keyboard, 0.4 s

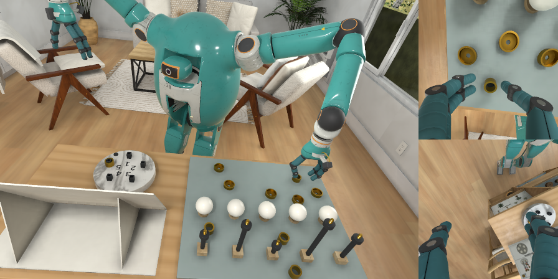R -451 321 850, 0 100 0, 91 0 -42, 126, tips 0 -75 146, 12 74 147, -12 74 147. L 391 588 588, 0 100 0, -100 0 -8, 43, tips 0 31 145, 12 -30 146, -12 -30 146. Base. Camera 646, 6 62 78, 100 -10 0

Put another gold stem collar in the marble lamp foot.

L> a8 f10 w19
